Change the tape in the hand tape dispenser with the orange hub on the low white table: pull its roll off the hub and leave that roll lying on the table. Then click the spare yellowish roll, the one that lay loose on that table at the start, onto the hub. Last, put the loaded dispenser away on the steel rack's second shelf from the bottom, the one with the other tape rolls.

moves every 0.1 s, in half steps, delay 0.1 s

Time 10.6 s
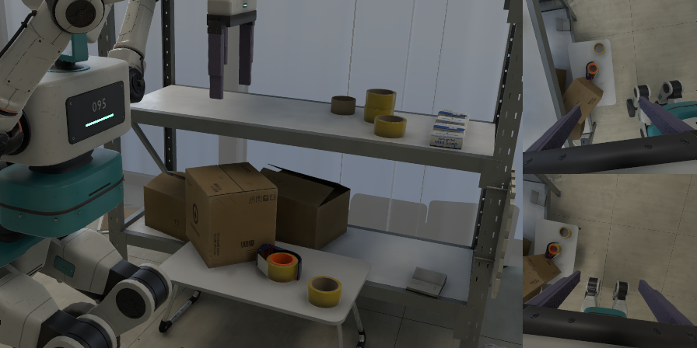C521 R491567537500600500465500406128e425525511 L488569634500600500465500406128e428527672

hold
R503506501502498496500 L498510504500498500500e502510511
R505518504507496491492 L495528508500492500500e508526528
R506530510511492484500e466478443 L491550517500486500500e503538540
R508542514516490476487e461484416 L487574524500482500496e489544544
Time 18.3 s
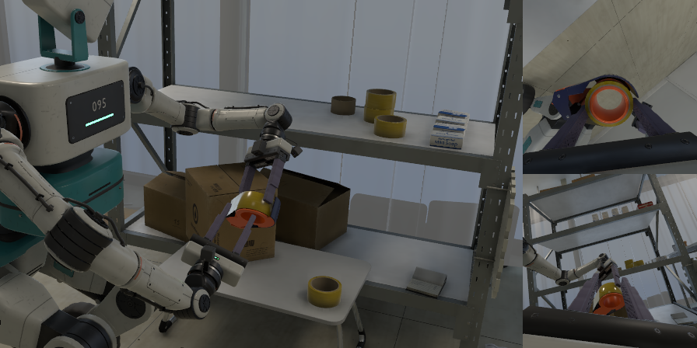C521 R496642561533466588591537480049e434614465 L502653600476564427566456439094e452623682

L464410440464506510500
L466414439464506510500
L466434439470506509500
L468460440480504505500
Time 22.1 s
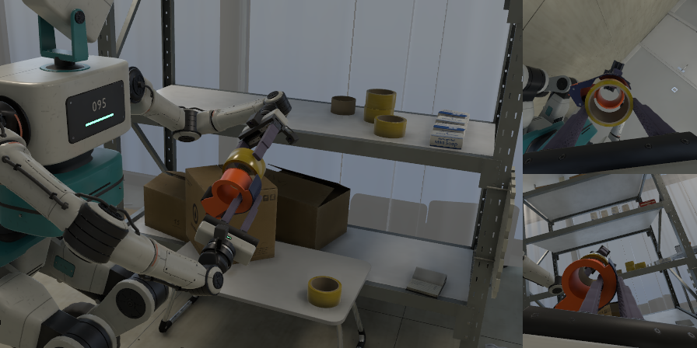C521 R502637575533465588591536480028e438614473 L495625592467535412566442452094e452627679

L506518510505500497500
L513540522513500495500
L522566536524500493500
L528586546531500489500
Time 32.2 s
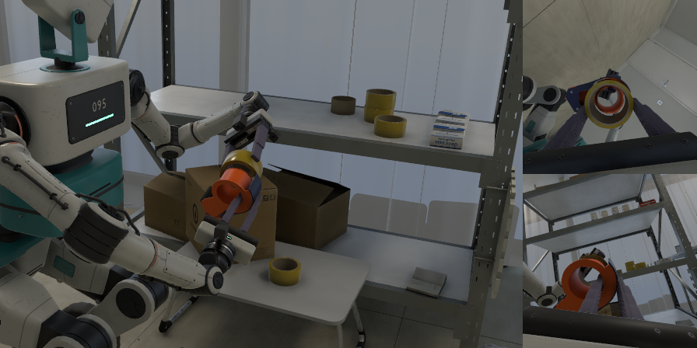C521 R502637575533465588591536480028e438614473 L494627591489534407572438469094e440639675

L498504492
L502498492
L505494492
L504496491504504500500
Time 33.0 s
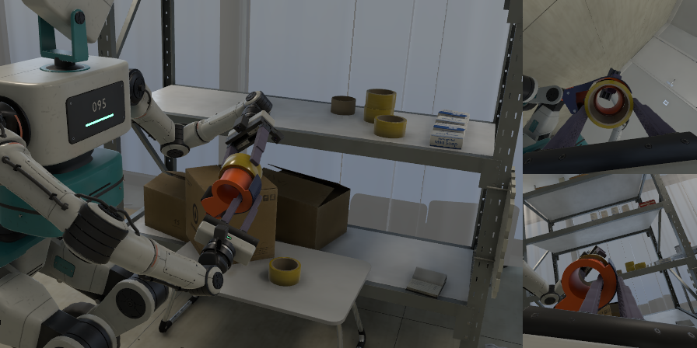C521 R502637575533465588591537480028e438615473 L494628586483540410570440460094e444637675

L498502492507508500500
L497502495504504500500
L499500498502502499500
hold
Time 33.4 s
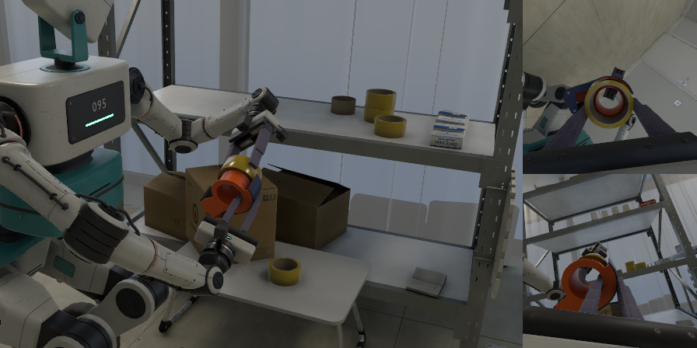C521 R502637575533465588591536480028e438614473 L493628585478545413567443453094e450634675

hold
L496502493
L492506484
L489510474
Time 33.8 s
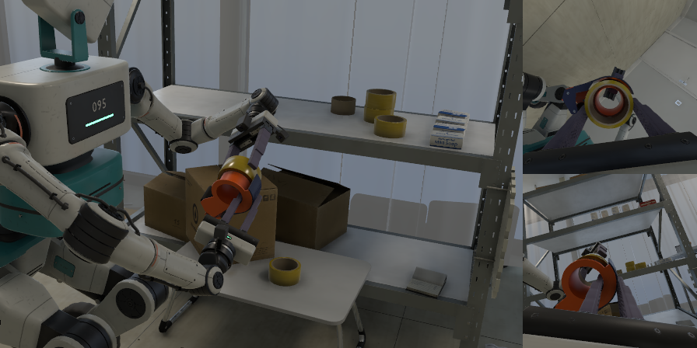C521 R502637575533465588591536480028e438614473 L493629584478545413567443453094e450634675

L487512466
L486512464
L487512466
L489512469
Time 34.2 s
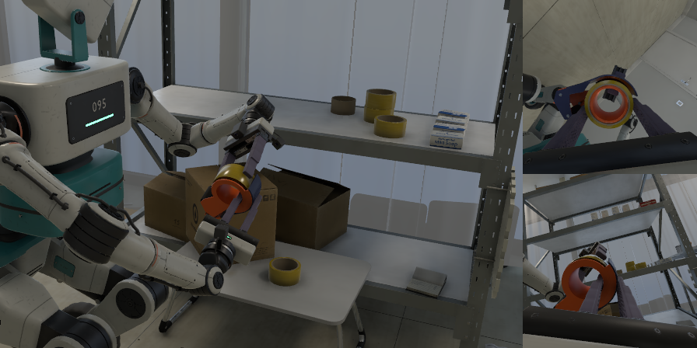C521 R502637575533465588591536480028e439614473 L490631577478545413567443453094e450636673

L487512470
L487510475
hold
L492500495
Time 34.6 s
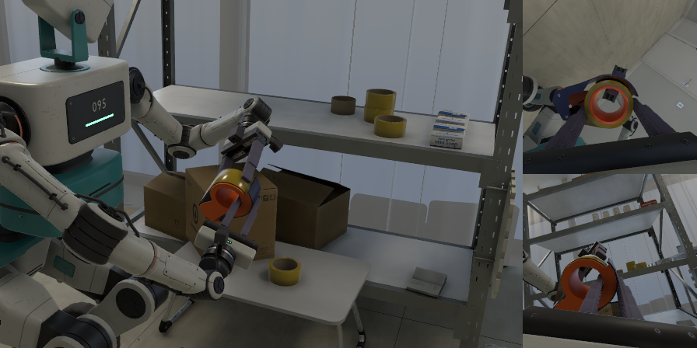C521 R502638573531465588592536482029e438615473 L490633574479546414567442453094e450637672

L498496508
L501494513
L504494514
L502494508
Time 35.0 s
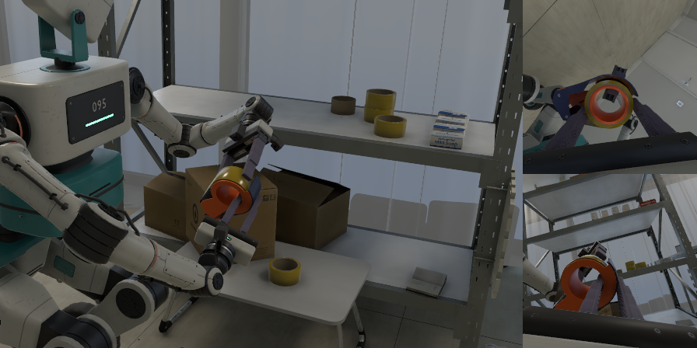C521 R502637575533465588591536480029e438614473 L490632576478545414567443453094e450636672

L500496504
hold
hold
R501502497500500500522
hold
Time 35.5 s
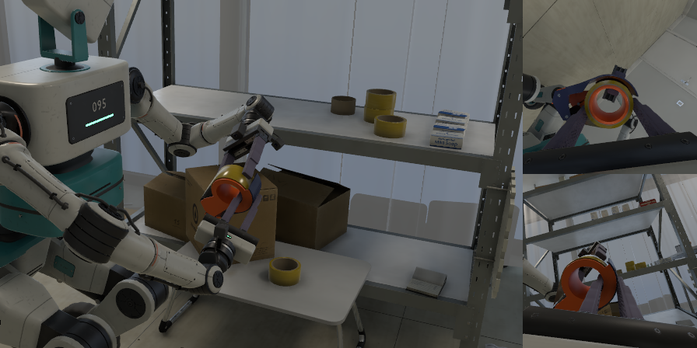C521 R502637575533466588591536480028e439614473 L490631577478545414567443453094e450636673

hold
hold
L501500502
hold
hold
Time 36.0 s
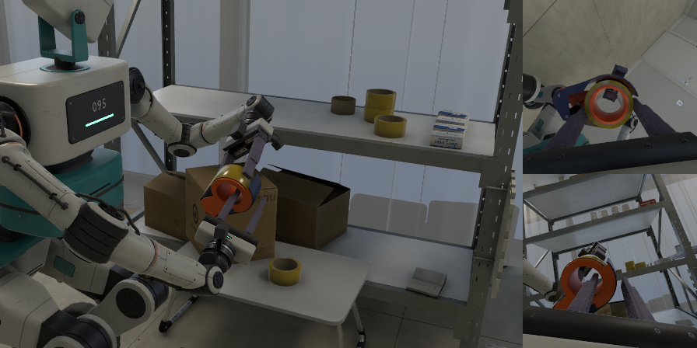C521 R502637575533466588591536480050e438614473 L490631577477545413567443453094e450636673

hold
R495504487 L504494511
R488510472500500500505 L512488528502500499500e505492504
R481518453 L519478551508500498500
R477524439500500500508 L525468569517500494500
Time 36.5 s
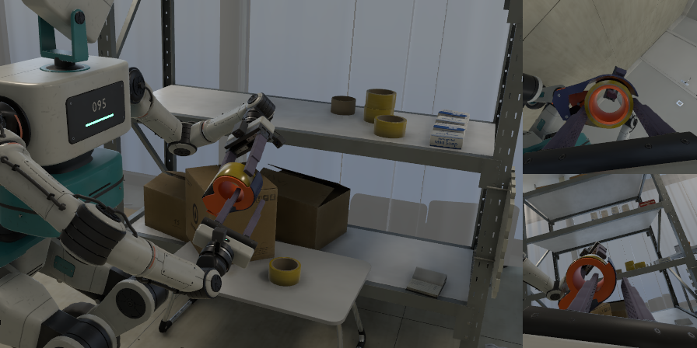C521 R501638572533466588591536480050e437614471 L491630580478545414567443453094e450635673

R473528432e479498468 L531462584525500492500
R474526434 L534458592531502489500
R481518449 L533456594532502488500e523404542
R487514466 L535456593531500486500e506376552
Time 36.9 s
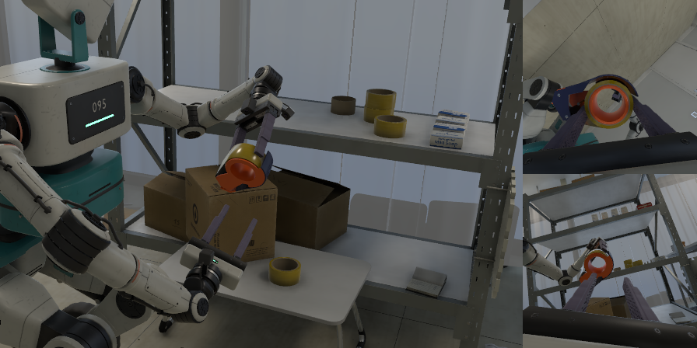C521 R496644558533466588591537480058e432614464 L498622598480561423563448442094e456621681

R492506484 L534456592531500486500e494370548
L534456592532500488500e500402523
L535458593531500489500e518448499
L536462591530500487500e528480485
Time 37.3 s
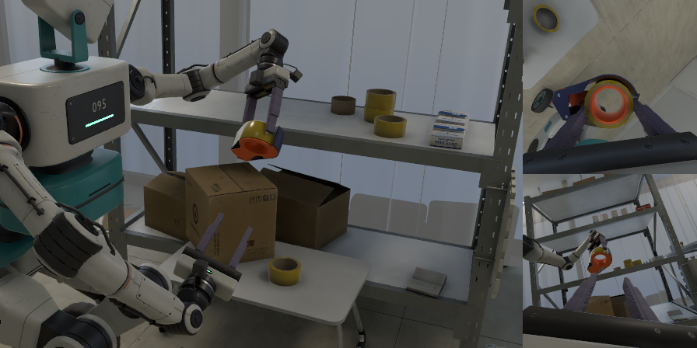C521 R494645553533466588591537480058e430614462 L505613619487580441558458430094e457596689

L528472570524500490500e520482490
L519486547516500495500e504468502
L515492537511500496500e493470509
L513492534510500494500e492472507
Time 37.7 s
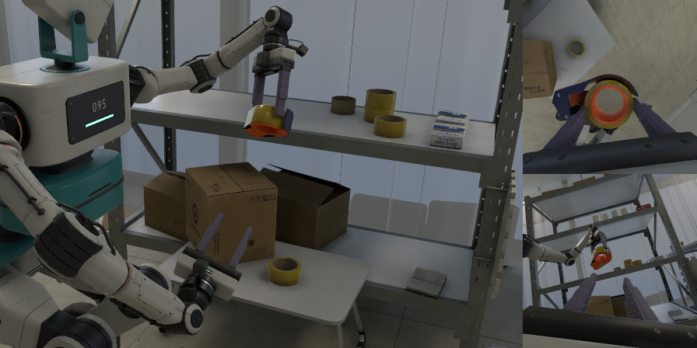C521 R494646553533466588591537480058e430614462 L511607635492590456556468424094e460590688

Re502498503 L513492534511500496500e491472505
R500502500e503500501 L513494537511500496500e491472505
Re499504498 L517496544510498494500e489476504
Re499502498 L517500548511500496500e491478505
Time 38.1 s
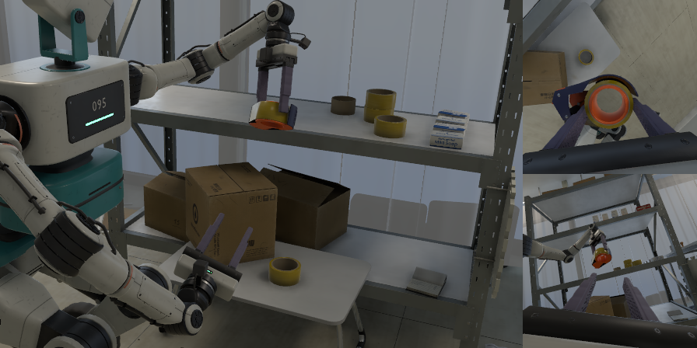C521 R494646553533466588591536480058e431614462 L513605642495593463555472421094e458584689

R500500500 L518502550510500497500e493480500
Re500500500 L522504559511500496500e492482502
L529510580516500492500e496484500
L537516597520500490500e497488499
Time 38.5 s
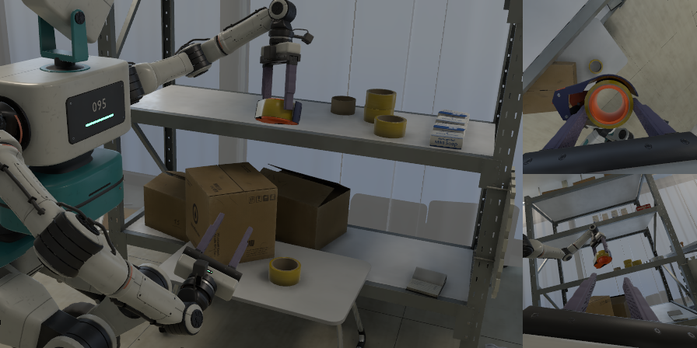C521 R494646553533466588591536480058e431614462 L518606655498596471554477419094e456580690

L538518603521500492500
L538518603521500492500
L539518605523500491500
L539518605523500491500
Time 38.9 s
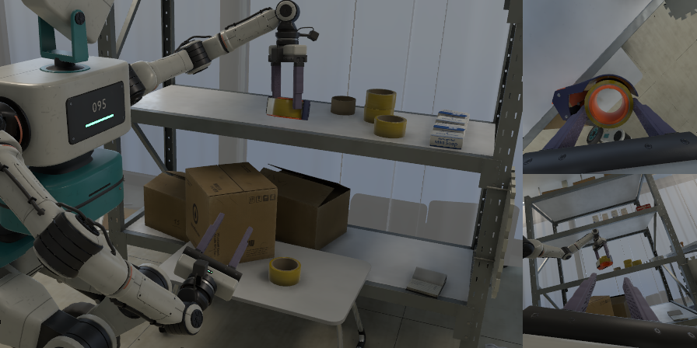C521 R494646553533466588591537480058e430614462 L525609674503599483553484417094e457578690

L539516605523500491500
L537518601521500492500
L536524591519500493500
L532530577515500493500
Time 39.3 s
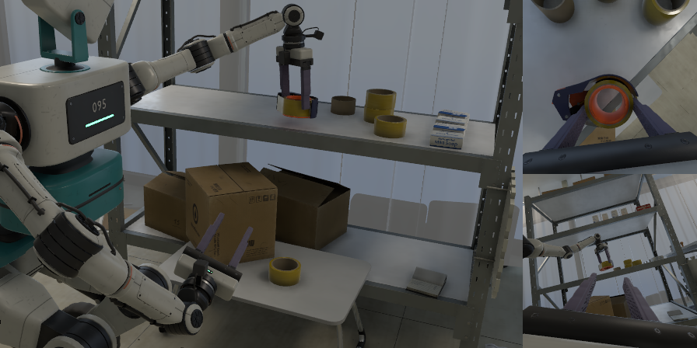C521 R494646553533466588591536480058e430614462 L534614700509600500552495415094e460576688

L524536556509500495500
L514538536
L509528518
L504514507
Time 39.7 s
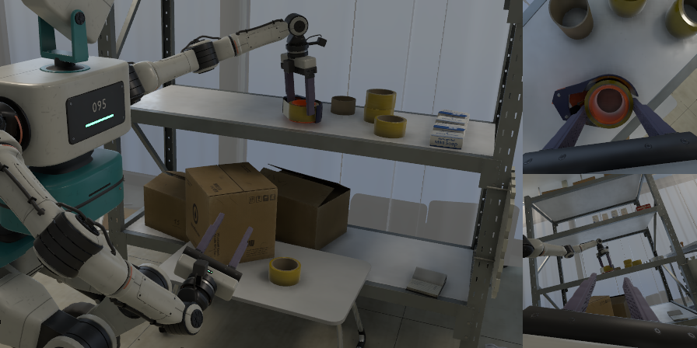C521 R494646553533466588591537480058e430614462 L539622714512599506552499415094e463577686

hold
L502502499500500500500
hold
hold
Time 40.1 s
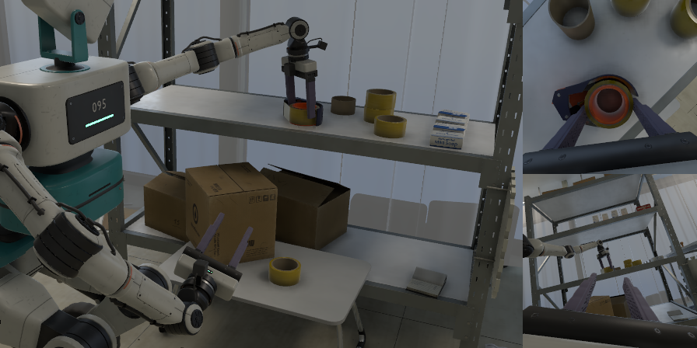C521 R494646553533466588591536480058e430614462 L539624715512599507552500415094e463577686

hold
L500504500500500500512
hold
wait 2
L500496500
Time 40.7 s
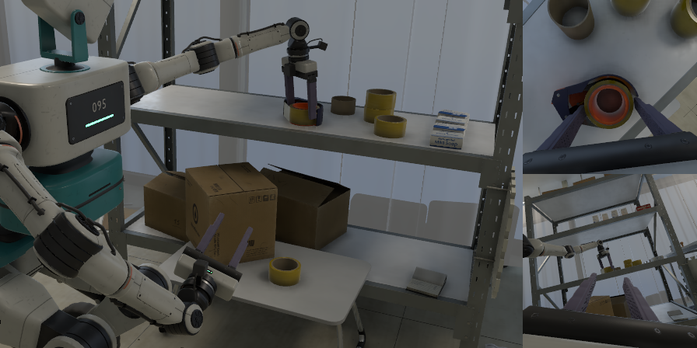C521 R494646553533466588591536480058e430614462 L539624715512599507552500415105e463577686

L500482500
L501466497e505480492
L500452496
L493446485500500500505
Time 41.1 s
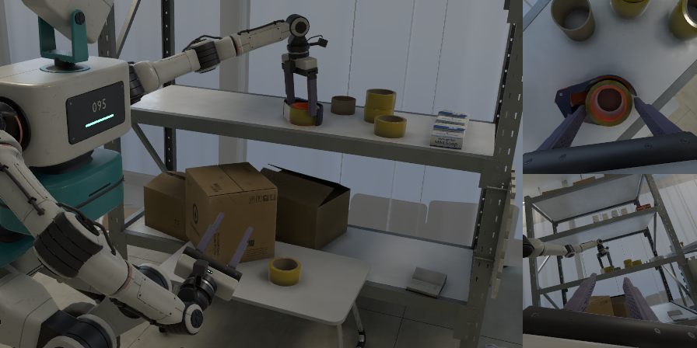C521 R494646553533466588591536480058e430614462 L539621714512599507552500415106e464575685

L483454456
L474462429500500500511
L466470413
L464476409500500500503
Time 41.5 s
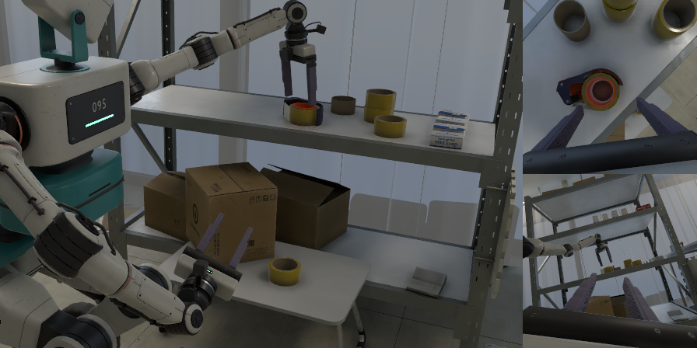C521 R494646553533466588591536480058e430614462 L537611708512599507552500415117e461574687

L471482429
L480488451
L490496476
hold
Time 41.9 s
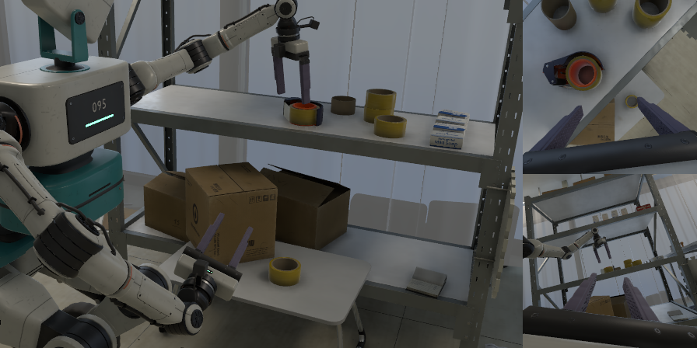C521 R494646553533466588591536480058e431614462 L530606690513599508552500415120e457577690

L499500498
hold
hold
hold
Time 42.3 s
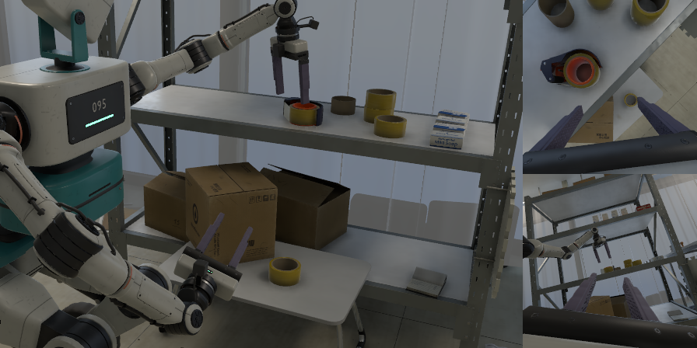C521 R494646553533466588591536480058e430614462 L530606689512599508552500415120e457577689

hold
hold
hold
hold
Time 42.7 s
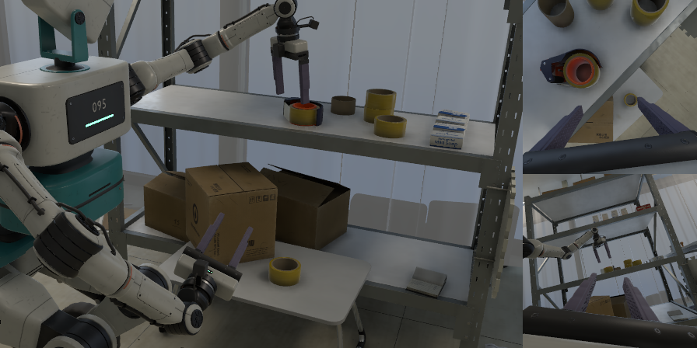C521 R494646553533466588591536480058e430614462 L530606689512599508552500415120e457577689

hold
hold
hold
hold
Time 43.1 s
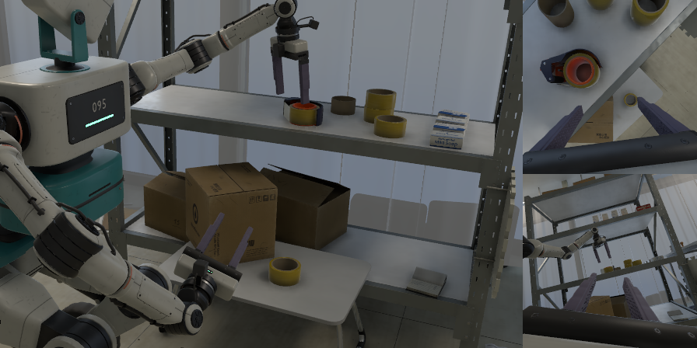C521 R494646553533466588591536480058e430614462 L530606689512599508552500415120e457577689

done
